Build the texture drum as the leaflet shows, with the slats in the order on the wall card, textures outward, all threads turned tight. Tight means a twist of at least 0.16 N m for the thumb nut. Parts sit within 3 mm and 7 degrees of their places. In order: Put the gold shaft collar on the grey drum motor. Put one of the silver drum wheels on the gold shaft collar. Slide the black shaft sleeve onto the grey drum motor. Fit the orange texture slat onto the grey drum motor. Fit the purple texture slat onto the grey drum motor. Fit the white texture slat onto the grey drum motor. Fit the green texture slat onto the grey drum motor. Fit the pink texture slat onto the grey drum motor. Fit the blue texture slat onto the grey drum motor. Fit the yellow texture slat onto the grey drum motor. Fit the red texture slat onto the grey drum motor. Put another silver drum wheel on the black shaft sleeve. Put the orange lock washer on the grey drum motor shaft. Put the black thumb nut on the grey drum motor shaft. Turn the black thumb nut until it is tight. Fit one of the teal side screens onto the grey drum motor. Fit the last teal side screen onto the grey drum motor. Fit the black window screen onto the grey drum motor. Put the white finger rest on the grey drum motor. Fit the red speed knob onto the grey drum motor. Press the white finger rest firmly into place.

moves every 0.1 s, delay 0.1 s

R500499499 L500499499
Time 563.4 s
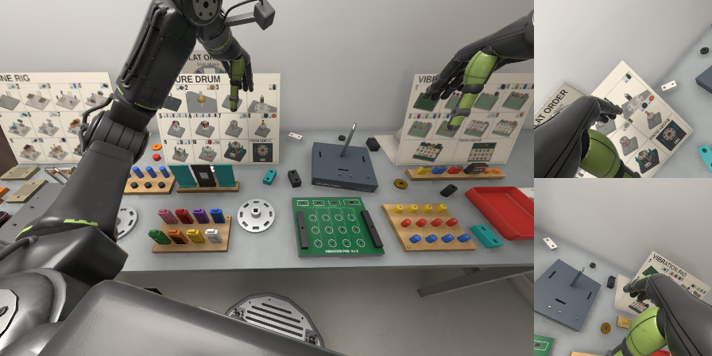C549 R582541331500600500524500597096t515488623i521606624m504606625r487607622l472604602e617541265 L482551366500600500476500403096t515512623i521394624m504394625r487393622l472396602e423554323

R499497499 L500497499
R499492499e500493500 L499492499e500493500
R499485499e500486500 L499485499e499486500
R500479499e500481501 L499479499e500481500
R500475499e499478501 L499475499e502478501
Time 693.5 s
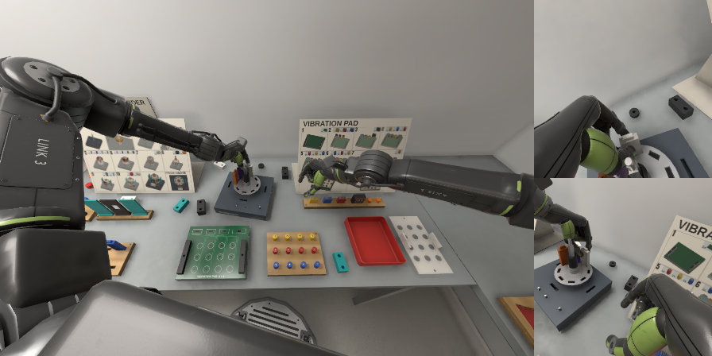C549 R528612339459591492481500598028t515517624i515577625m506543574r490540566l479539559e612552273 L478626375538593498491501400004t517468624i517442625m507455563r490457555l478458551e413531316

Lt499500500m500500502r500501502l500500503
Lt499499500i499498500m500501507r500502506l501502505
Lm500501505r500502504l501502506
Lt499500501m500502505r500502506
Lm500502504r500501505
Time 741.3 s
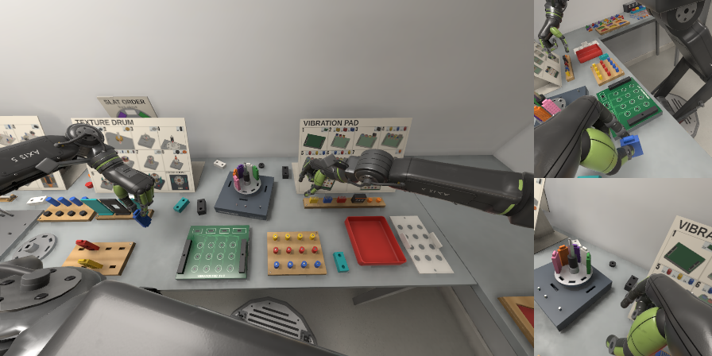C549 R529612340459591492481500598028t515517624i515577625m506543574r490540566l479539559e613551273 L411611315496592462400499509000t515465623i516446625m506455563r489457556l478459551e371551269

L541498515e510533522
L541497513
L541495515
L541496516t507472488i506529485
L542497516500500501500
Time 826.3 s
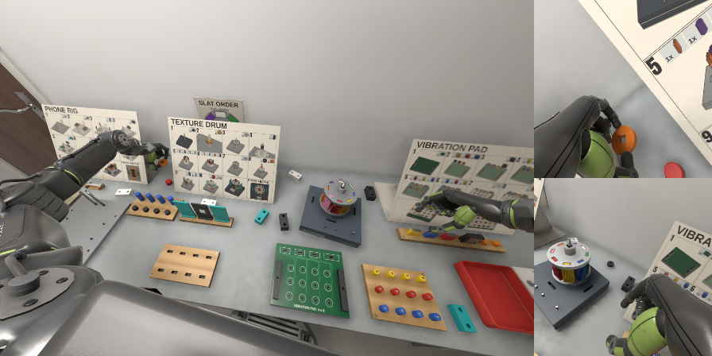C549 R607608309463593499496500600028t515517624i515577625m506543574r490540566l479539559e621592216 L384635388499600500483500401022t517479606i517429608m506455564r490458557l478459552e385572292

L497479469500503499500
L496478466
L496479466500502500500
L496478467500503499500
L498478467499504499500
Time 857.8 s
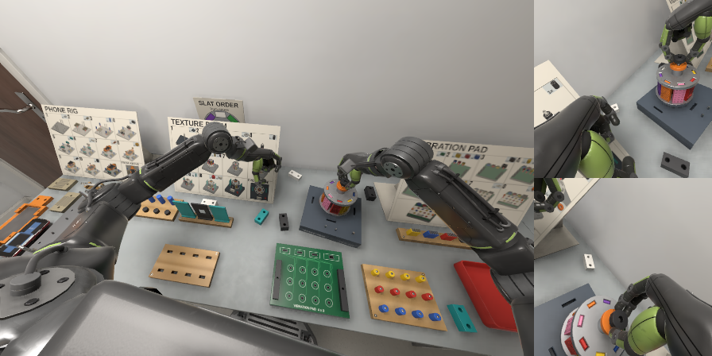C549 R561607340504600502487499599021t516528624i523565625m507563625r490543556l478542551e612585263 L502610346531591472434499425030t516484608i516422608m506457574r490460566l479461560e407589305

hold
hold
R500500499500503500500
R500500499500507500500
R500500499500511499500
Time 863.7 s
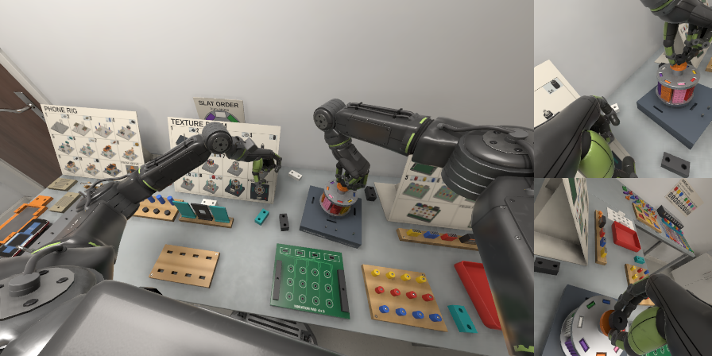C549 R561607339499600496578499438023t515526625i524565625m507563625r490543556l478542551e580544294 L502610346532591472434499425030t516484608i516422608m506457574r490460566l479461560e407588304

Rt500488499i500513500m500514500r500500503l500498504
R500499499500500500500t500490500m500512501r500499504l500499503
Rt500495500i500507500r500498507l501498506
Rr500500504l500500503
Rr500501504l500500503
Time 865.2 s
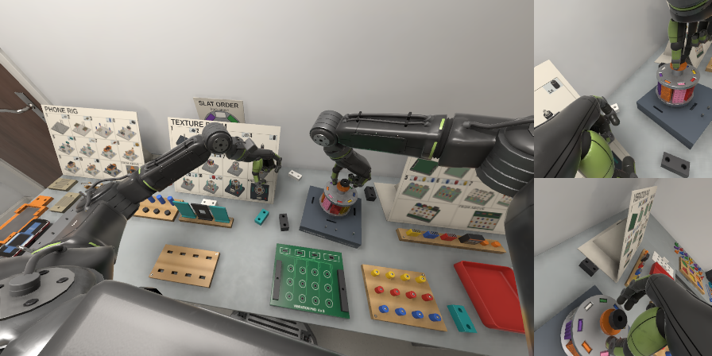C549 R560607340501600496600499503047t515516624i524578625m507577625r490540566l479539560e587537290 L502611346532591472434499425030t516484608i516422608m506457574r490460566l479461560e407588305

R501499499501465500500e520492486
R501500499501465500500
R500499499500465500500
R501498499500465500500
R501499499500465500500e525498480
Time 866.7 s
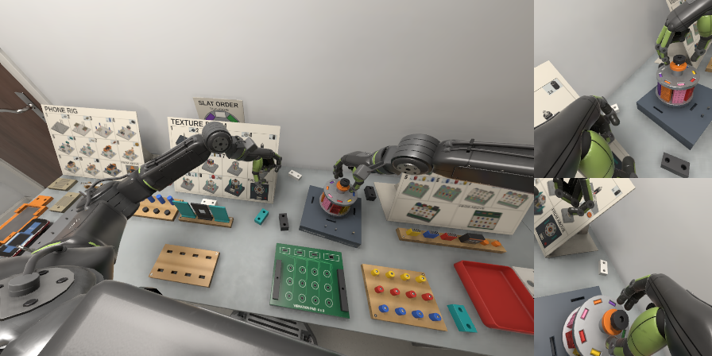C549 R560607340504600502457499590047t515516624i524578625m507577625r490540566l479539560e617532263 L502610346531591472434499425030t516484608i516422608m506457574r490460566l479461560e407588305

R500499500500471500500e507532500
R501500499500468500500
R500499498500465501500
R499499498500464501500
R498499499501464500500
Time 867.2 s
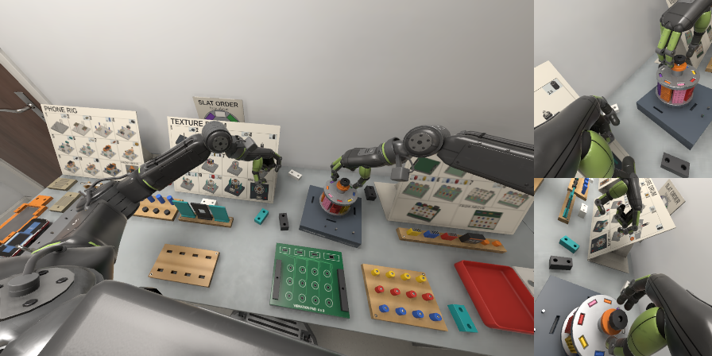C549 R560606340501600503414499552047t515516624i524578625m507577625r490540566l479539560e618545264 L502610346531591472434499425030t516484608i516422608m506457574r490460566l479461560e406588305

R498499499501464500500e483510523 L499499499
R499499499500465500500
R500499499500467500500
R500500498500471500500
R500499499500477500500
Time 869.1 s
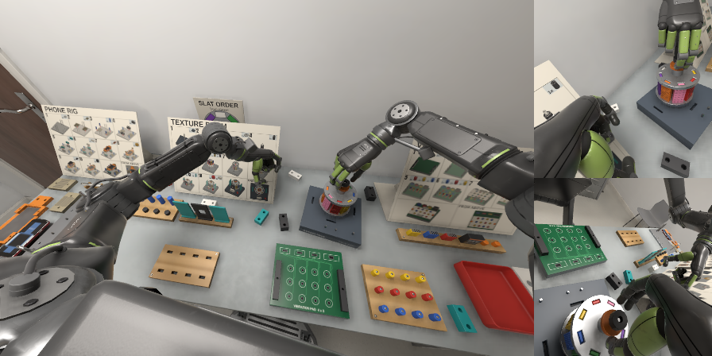C549 R560607340497600503407499463046t515516624i524578625m507577625r490540566l479539560e604553281 L502610346531591472434499425030t516484608i516422608m506457574r490460566l479461560e407588305

Rt500505500i500495500m500494500
Rt500504500i500495500m500495500
Rt500504500i500496500m500495500
Rt500504500i500496500m500494500
Rt499505500i500496500m500494500
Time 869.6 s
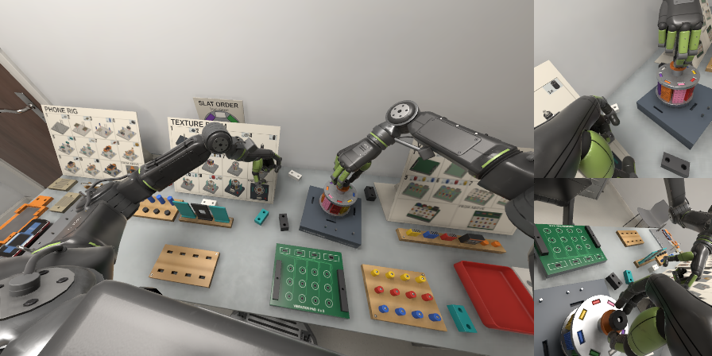C549 R560607340497600503407499463030t516523625i524569625m507568626r490540566l479539560e604553281 L502610346531591472434499425030t516484608i516422608m506457574r490460566l479461560e407588305

Rt499505500i500496500m500494500
Rt500505500i500495500m500494500
Rt500500499i500495500m500499499
Rt500503499i499500500m499497499
R500499499500504500500t501512497i499497499m499494497r500500498l500501498
R500499499500508500500t501519495i499494497m499491496r500500497l501500497e505497496
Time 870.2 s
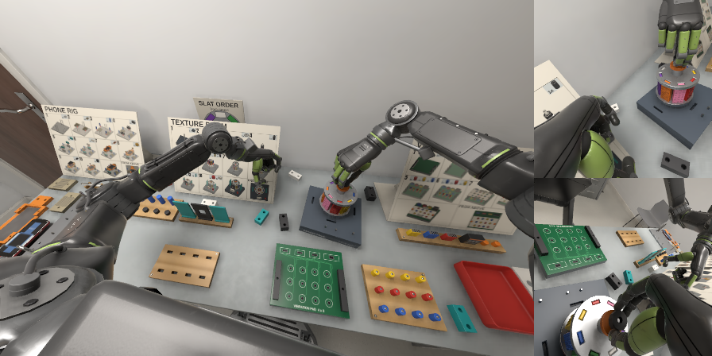C549 R560607340497600503407499463024t515525624i524565626m507564626r490540566l479539560e604553281 L502610346531591472434499425030t516484608i516422608m506457574r490460566l479461560e407588305

R500499499500511500500t501516496i499494498m500492497r500500497l501500497e508496493
R500499498500514500500r500500497l501501497
R500499499501517500500r500500497l501500497
R500499499501518500500r500500497l500500498
R500499499500518500500r500500497l500500498
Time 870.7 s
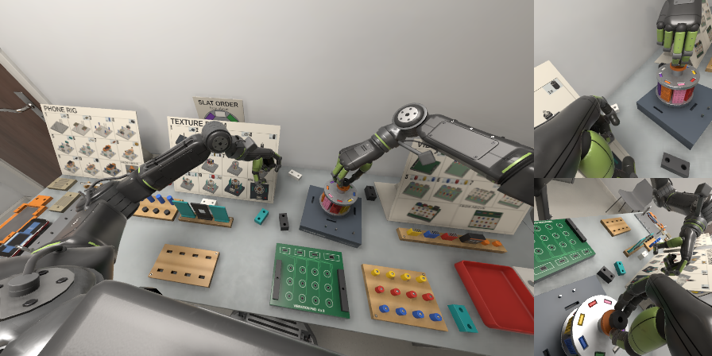C549 R560606340498600504401499486021t514527624i524565625m506563626r490540561l479540555e609551276 L502610346531591472434499425030t516484608i516422608m506457574r490460566l479461560e407588305

R500499499500518500500
R500499499500519500500r500501497l500501498e510494488
R500499499500519500500e509491488
R500499499500518500500t502516496i499493499m499491497l500501498
R500499499500519500500r500501499
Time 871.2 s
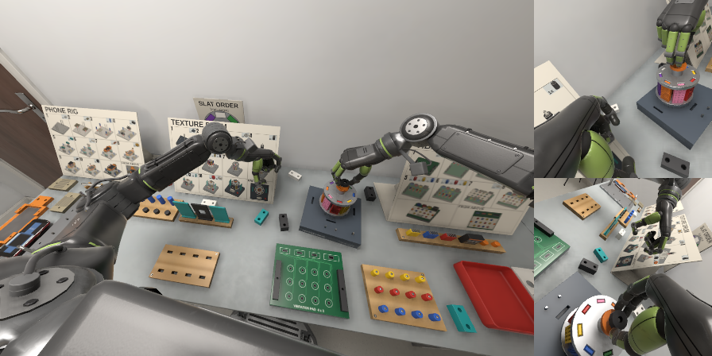C549 R560607340500600504402499521021t514527624i524565625m506563626r490541557l479540552e615549269 L501610346531591472434499425030t516484608i516422608m506457574r490460566l479461560e406588305

R500499499501519500500t502518495i499492498m500490496l500501499
R500499499501518500500r499501499
R500499499500518500500t501515496i499494498m500492497r499501499
R500499499500519500500r500502499
R500499498500519500500e501486496
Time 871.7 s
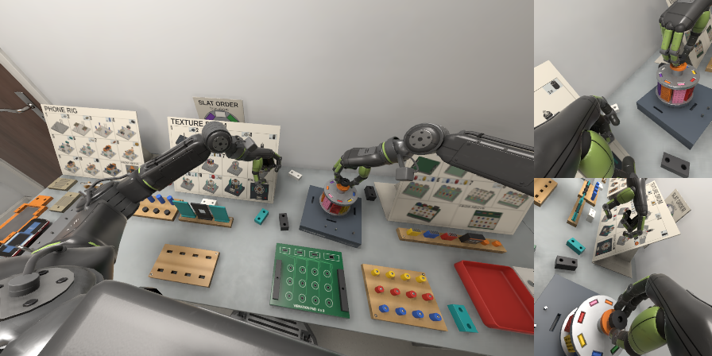C549 R560607341501600504415499553021t515528624i524564625m507563626r490542556l478542551e619545264 L502610346531591472434499425030t516484608i516422608m506457574r490460566l479461560e407588305

R499499498500518500500r500501500e499484498
R500499499500519500500
R500499499500519500500t502516496
R500499499500519500500i499493498m500491496
R499499499500519500500
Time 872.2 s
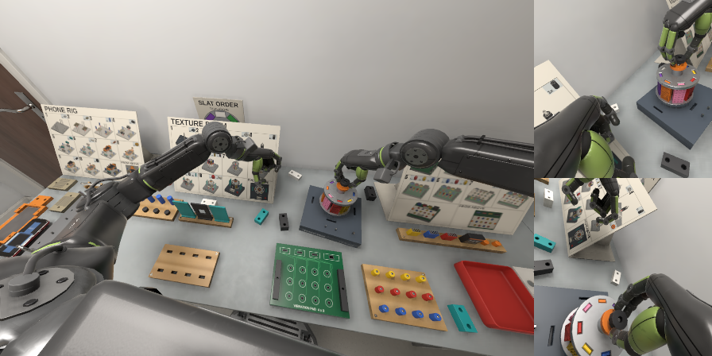C549 R560607340503600504439499579021t514528624i524565625m506563626r490543556l478542551e619537262 L502610346531591472434499425030t516484608i516422608m506457574r490460566l479461560e407588305

R499499499500519500500t502515496
R500499498500519500500
R500499498500519500500t502517495
R499499498500519500500t502519495i498492498m499490496
R499499498500519500500t502520494i498491497m499489495e494498508
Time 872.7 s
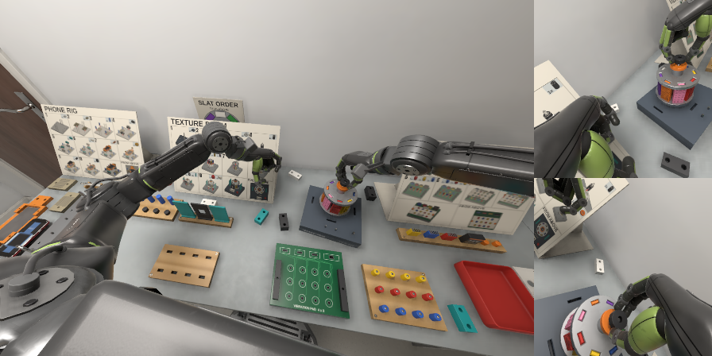C549 R560607340504600503471499596021t515528624i524564625m507563626r490543556l478542551e617535263 L502610346531591472434499425030t516484608i516422608m506457574r490460566l479461560e407588305

R499499498500518500500e493497510
R499499499500518500500e492499510
R499500499500519500500e491499511
R500499498500519500500
R500499499500519500500
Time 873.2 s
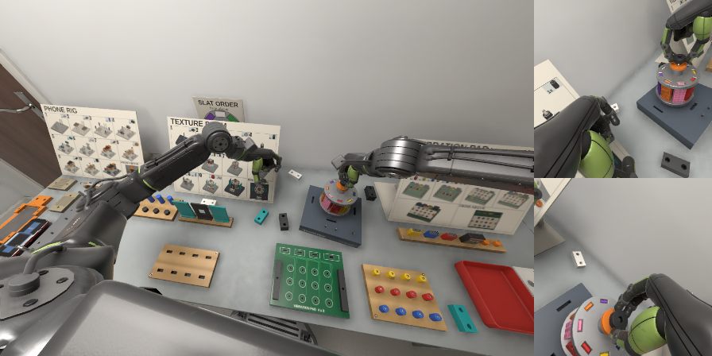C549 R560607340504600501506498600020t514528624i524564625m506563625r490543556l478542551e613534268 L501610346531591472434499425030t516484608i516422608m506457574r490460566l479461560e407588305

R500499499500519500500
R500499499500519500500t502514496i499494498m500492497
R500499499499519500500
R500499499499518500500e486497513
R500499499500518500500
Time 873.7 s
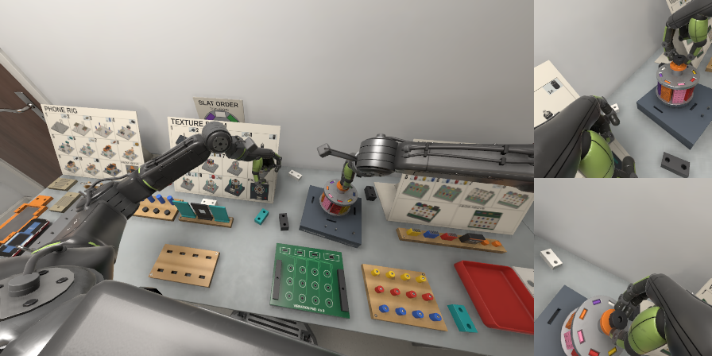C549 R561607340504600499541499591021t515528624i524565625m506563626r490543556l478542551e608534274 L502610346531591472434499425030t516484608i516422608m506457574r490460566l479461560e407588305

R500499498500518500500t502515496i499493498
R500499498500519500500
R500499498500519500500
R500499499500518500500t501514496
R500499499500518500500e485500511
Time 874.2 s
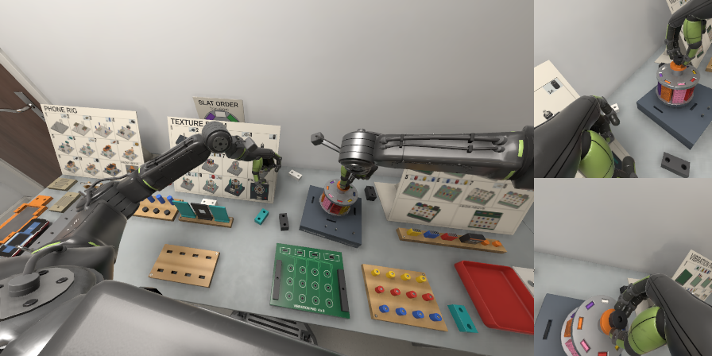C549 R561607340503600498570499572021t515528624i524565625m506563626r490543556l478542551e601534280 L502610346531591472434499425030t516484608i516422608m506457574r490460566l479461560e407588305

R500499498500519499500
R500499498500519499500
R500499499500518500500
R500499498500518500500
R500499498500519500500
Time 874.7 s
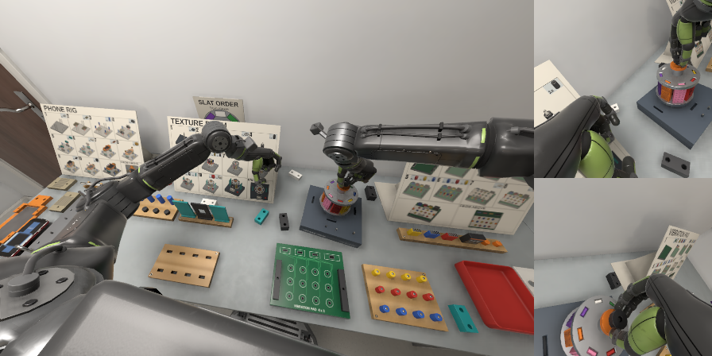C549 R561606340503600497590499543021t515528624i524565625m506563626r490543556l478542551e594535286 L502610346531591472434499425030t516484608i516422608m506457574r490460566l479461560e407588305

R500499499500518500500
R500499499500518500500e488503508
R500499499500518500500e486496507
R501499499500519500500e485494506
R501499499500519500500e487500506
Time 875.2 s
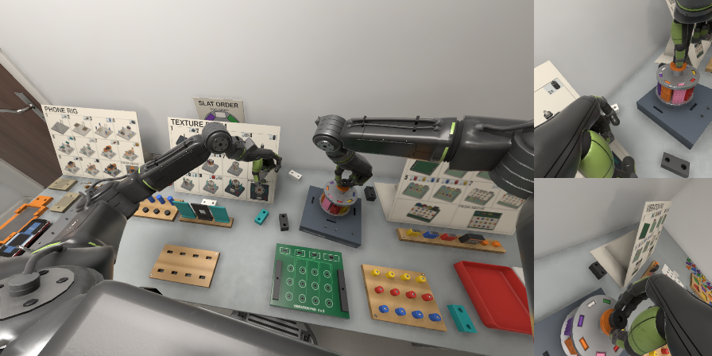C549 R560607340502600496600499509021t515528624i524565625m506563626r490543556l478542551e588537290 L502610346531591472434499425030t516484608i516422608m506457574r490460566l479461560e407588305

R501499499500519500500
R501499499500518500500
R501499499500518500500
R501499499500518500500
R501499499500519500500e489503505
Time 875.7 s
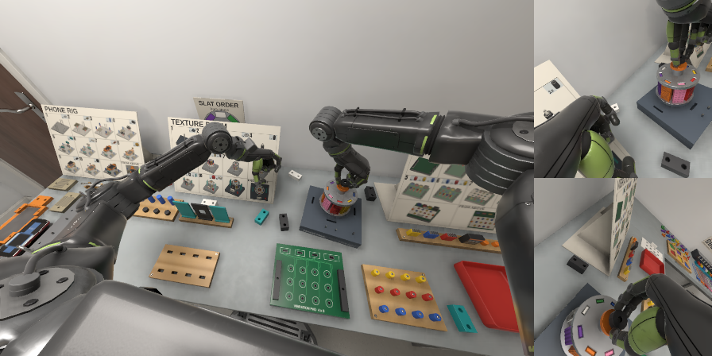C549 R560607340500600495597499474021t514528624i524564625m506563626r490543556l478542551e582539293 L502610346531591472434499425030t516484608i516422608m506457574r490460566l479461560e407588305

R501499499500518500500e487497504
R500499500501517500500e489499504
R500498500501515500500t503516496
R501499499500512500500t503517495i498492498m500490496
R501499499500508500500t503519495i498491498m500489496
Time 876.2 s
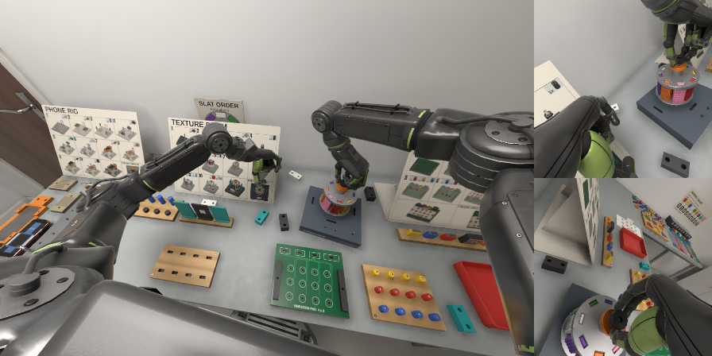C549 R560608340499600496583499444021t514528624i524565625m506563626r490543556l478542551e578540295 L502611346532591472434500425030t516484608i516422608m506457574r490460566l479461560e407588305

R501499499500504500500t504520494
hold
Rm499489495
hold
Rt502514496i499493498m499492497
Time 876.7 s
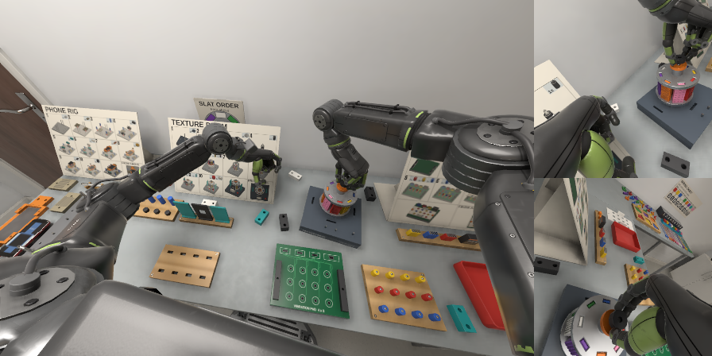C549 R560608340499600496578498438021t514528624i523565625m507563626r490543556l478542551e577541295 L502611346532591472434499425030t516484608i516422608m506457574r490460566l479461560e407588305

Rt500504499i500498499m500498499
Rt500499500i500501500m501502500
Rt500497500i500504500m501504500
Rt500495500i500505500m501506500
R500499499t501487500i500513500m500516499r500500503l500499501
Rt501491500i500510500m500512499r500498506l501498505
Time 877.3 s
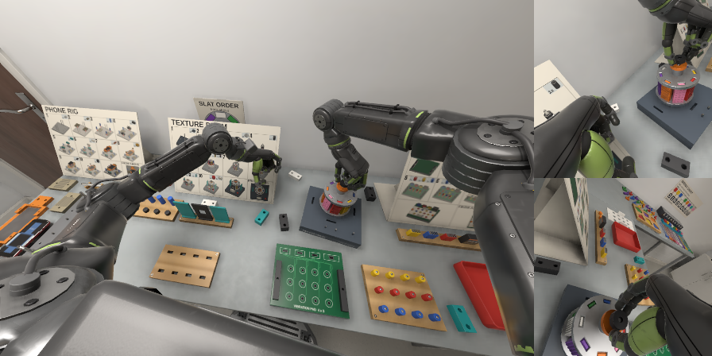C549 R561608340499600496578498438028t514524624i524568625m507567626r490543556l478542551e577541295 L502611346532591472434499425030t516484608i516422608m506457574r490460566l479461560e407588304

Ri500506500m499507500r500496505l500499504
Rm499500500r500498505l500499503
Rr500501503l501498503
R501499499500499500500m500499500r500501503
R501499498500493500500r500500502l501499502
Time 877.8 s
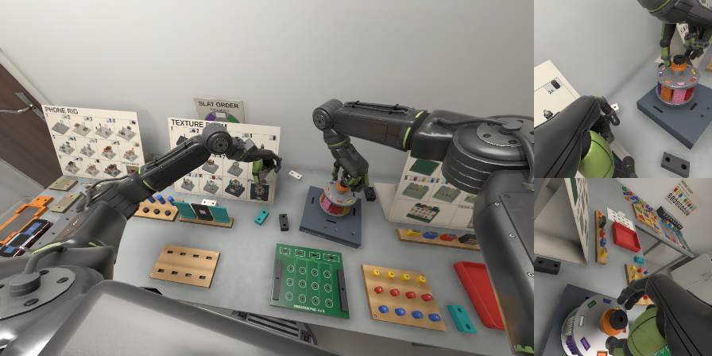C549 R560608340499600496578498438048t515515624i524578625m506578625r490541563l478539556e577541295 L502611346532591472434499425030t516484608i516422608m506457574r490460566l479461560e407588304

R501499498501485500500
R501499498501478500500r500499501l500501501
R501498498500473500500
R501499498500469500500l500501501e510488493
R501499498500466500500e512486491
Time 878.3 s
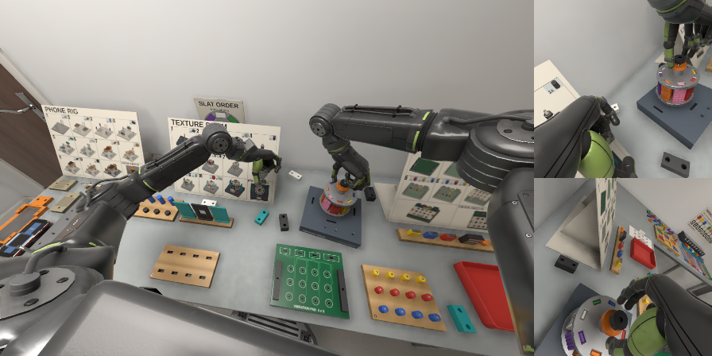C549 R560608340500600496594498465047t515515624i524578625m506578625r490540566l479539559e580538293 L502611346532591472434499425030t516484608i516422608m506457574r490460566l479461560e407588304

R501499498500465500500l500500501e515488490
R501498498500465500500e518489489
R501499498500464500500e519490488
R500499499500464501500e521492486
R500499499500464501500e522494485
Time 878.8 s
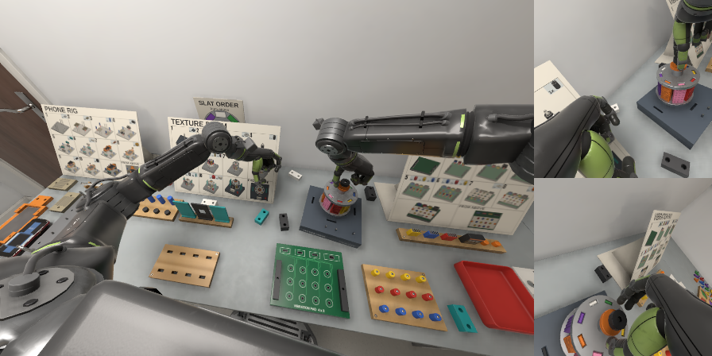C549 R561607340503600497595498531047t515515624i524578625m506578625r490540566l479539560e589530287 L502610346532591472434500425030t516484608i516422608m506457574r490460566l479461560e407588305

R500499499500465500500e523496483
R500499499500465500500e524497482
R501500499500465500500e525499480
R501498499501465500500e525500479
R500499499500464501500e525503478
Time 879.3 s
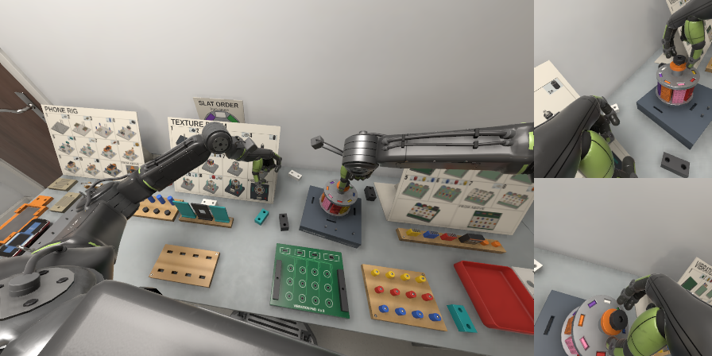C549 R560607340505600498555499584047t515515624i524578625m506578625r490540566l479539560e602528278 L502610346532591472434500425030t516484608i516422608m506457574r490460566l479461560e407588305

R500499499500465501500e522503478
R500500499500465500500e519504479
R500499499500464500500e517505482
R501499499500465501500e517510484
R501499499500468501500e512509489
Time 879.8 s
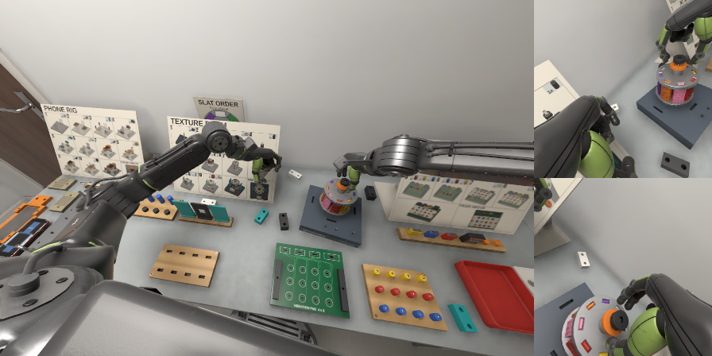C549 R560607340505600501489499599047t515515624i524578625m506578625r490540566l479539560e613529267 L502610346532591472434499425030t516484608i516422608m506457574r490460566l479461560e407588305

R501500499500470500500
R500499500500471500500e506513496
R500499500500471500500e509527497
R500498499500471500500e508534499
R501499499501468500500
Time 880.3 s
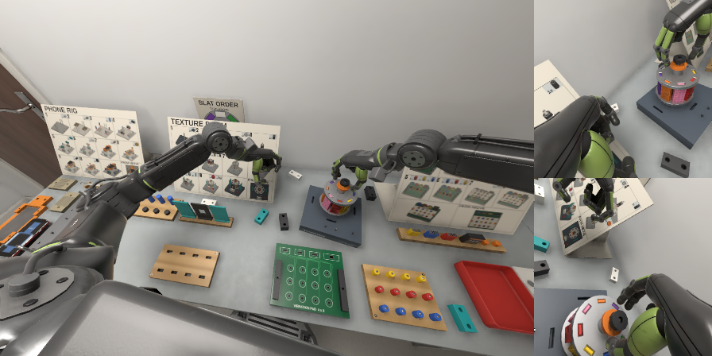C549 R560607341503600503437500578047t515515624i524578625m506578625r490540566l479539560e618537263 L502610346531591472434499425030t516484608i516422608m506457574r490460566l479461560e407588305

R500500498500465500500
R499498499500464501500
R498498499500463501500
R499499499501463500500e482511524
R499500499501465500500e479506525
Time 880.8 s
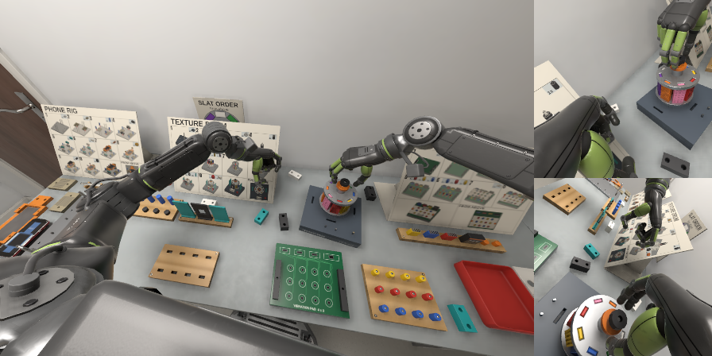C549 R560607340500600504403499524047t515515624i524578625m506578625r490540566l479539560e616550269 L502610346531591472434499425030t516484608i516422608m506457574r490460566l479461560e406588305

R500499499500467500500e477505525
R500500499500471499500e477504523
R500499499500477499500
R500498498500484500500
R500499498500492500500
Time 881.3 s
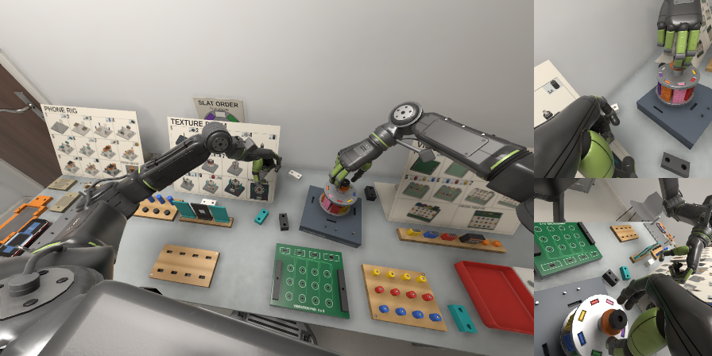C549 R560607340497600503405499467047t515515624i524578625m506578625r490540566l479539560e605552280 L502610346531591472434499425030t516484608i516422608m506457574r490460566l479461560e407588305

hold
hold
Rt500505500i500495500m500495500
hold
Rt500505500i500495500m500495500
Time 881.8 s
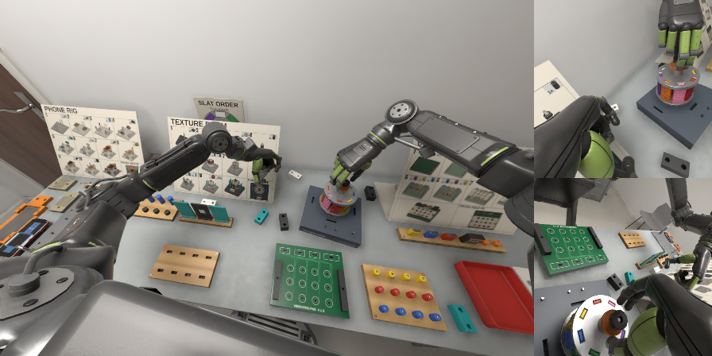C549 R560607340497600503408498461042t515518624i524575625m506575625r490540566l479539560e603553281 L501610346531591472434499425030t516484608i516422608m506457574r490460566l479461560e406588305

Rt500504500i500495500m500495500
Rt500504500i500495500m500495500
R500499499500499500500t500504500i500495500m500495500
Rt500504500i500495500m500495500
Rt500504500i500495500m500495500
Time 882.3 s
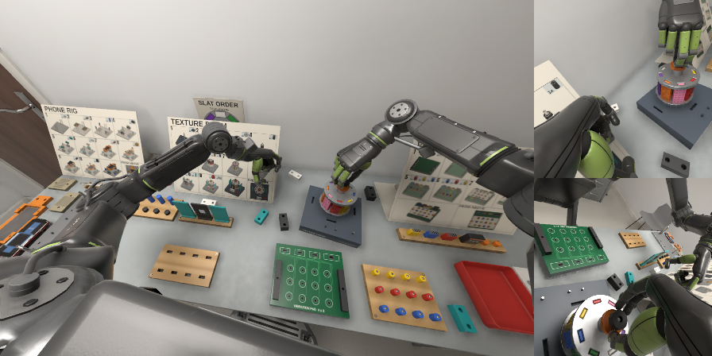C549 R560607340497600503408498460028t515524624i524567625m506567625r490540566l479539560e603553281 L501610346531591472434499425030t516484608i516422608m506457574r490460566l479461560e407588305

R500499498t500504500i500495500m500495500
Rt500504500i500501500m500495500
R501499499500501500500t500504499i499498499m500498499
R501499499500504500500t501512497i499494498m500495497r500501498l500501498
R500499499500508500500t501514496i499491498m500494497r500500497l501500497
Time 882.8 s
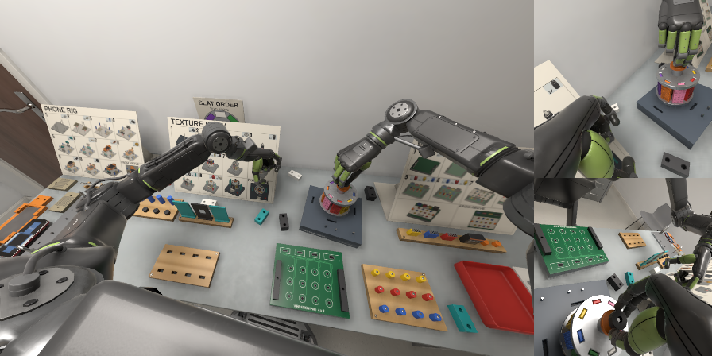C549 R560607340497600503408498461023t515527625i524566625m506564626r490540566l479539560e603553281 L502610346531591472434499425030t516484608i516422608m506457574r490460566l479461560e407588305

R500499499500512500500i499492498m500493497r500500497l501500497
R500499499501515500500t501514496i499492498r500500497l501500497
R500499499501516500500m499492497r500500497e512496489
R500499499500518500500r500500497l500500498
R500499499500519500500t502513497r500500497l500500498
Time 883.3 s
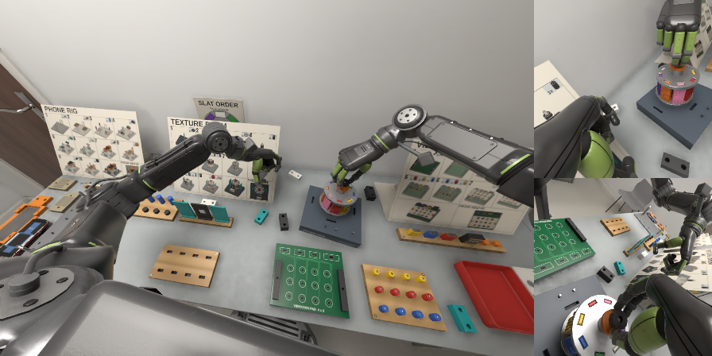C549 R560607340498600504401499486021t515528624i524564625m506563625r490540561l479539555e609552277 L502610346531591472434499425030t516484608i516422608m506457574r490460566l479461560e406588305

R500499499500519500500
R500499499500518500500m500493497r500501497l500501498
R500499500501519500500
R500499500501519500500
R500498499500519500500t502514496m500494498r499501499l500501499e507490490
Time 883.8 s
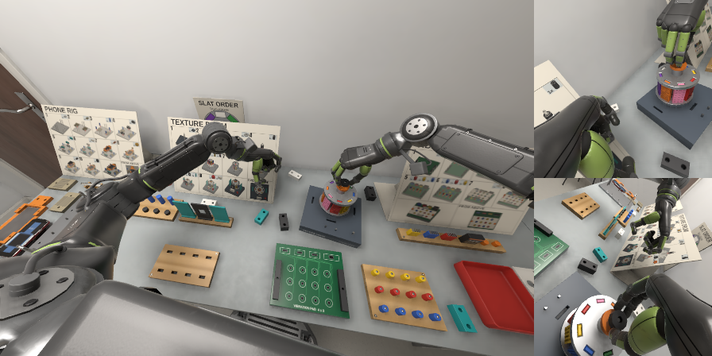C549 R560607341500600504402499522021t515527624i524564625m506562625r490541557l479540552e615551270 L502610346531591472434499425030t516484608i516422608m506457574r490460566l479461560e407588305

R500499499500519500500
R499499499500519500500
R499499499500518500500r500502499l500501499
R500499499500518500500
R500499499501519500500
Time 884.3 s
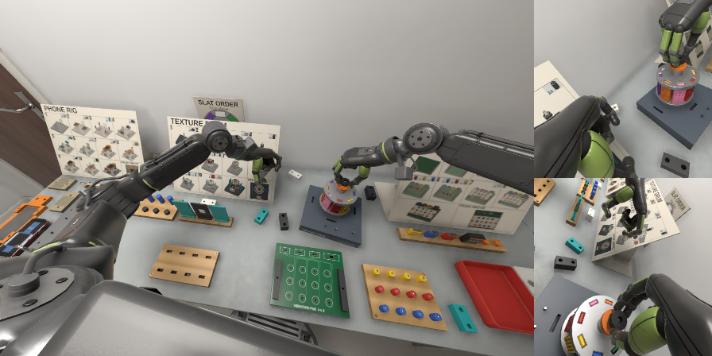C549 R560607341501600504416499554021t515527624i524564625m506562625r490543556l478542551e618545265 L502610346531591472434499425030t516484608i516422608m506457574r490460566l479461560e407588305

R500499498501519500500
R500499499500519500500e499484498
R499499499499519500500e497483501
R499499499500519500500e496486502
R499499499500519500500
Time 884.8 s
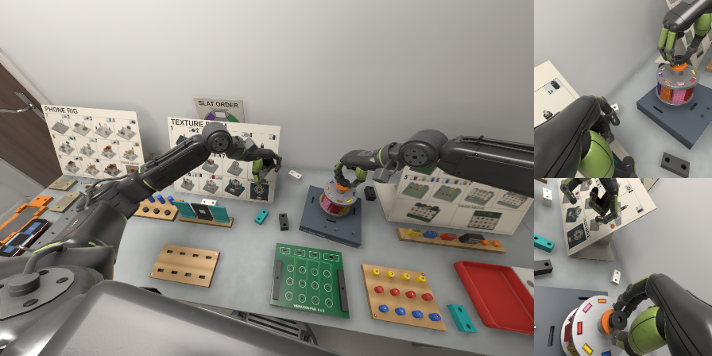C549 R560607341503600503440499580021t515527624i524564625m506563625r490543556l478542551e619538263 L502610346531591472434499425030t516484608i516422608m506457574r490460566l479461560e407588305

R499499499500519500500t503516496
R499499499500519500500t503517496i498492498m500493497
R499499499500519500500t503519495i498491498m500492497
R499499499500519500500t503520494i498490497m499491496
R499500499500520500500
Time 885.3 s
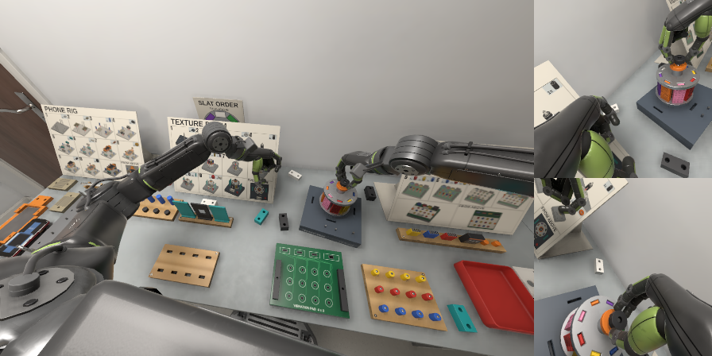C549 R560607341504600503472499596021t515527624i524564626m506562625r490543556l478542551e617535264 L502610346531591472434499425030t516484608i516422608m506457574r490460566l479461560e406588305

R499500499500519500500
R500499499500519500500e492497510
R500499499500519500500
R500499499500519500500
R500499499500519500500
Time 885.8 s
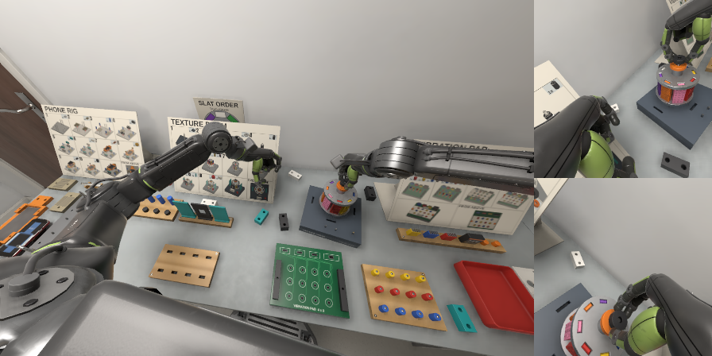C549 R560607340504600501508498600020t515527624i524563625m505562625r490543556l478542551e614535268 L502610346531591472434499425030t516484608i516422608m506457574r490460566l479461560e407588305

R500499499500519500500
R500499498499519500500
R500499498499519500500e486497513
R499499498500519499500e486496514
R499499498500518499500e486499513
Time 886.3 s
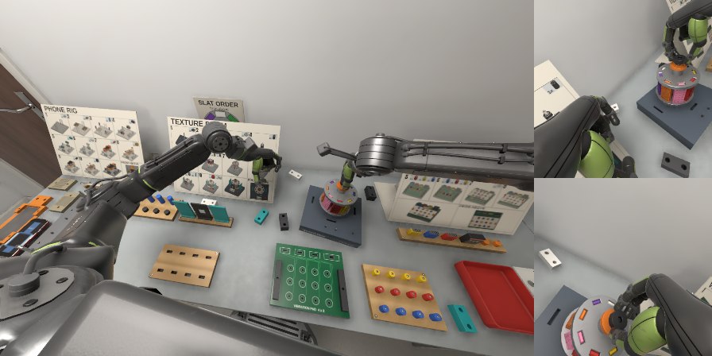C549 R561607340504600499543499590020t515528624i524564625m505562625r490543556l478542551e608534274 L502610346531591472434499425030t516484608i516422608m506457574r490460566l479461560e407588305

R500499499500518500500e487500513
R500499498500519500500e487501512
R500499499500519500500e486501512
R500499498500519500500
R500499498500518500500
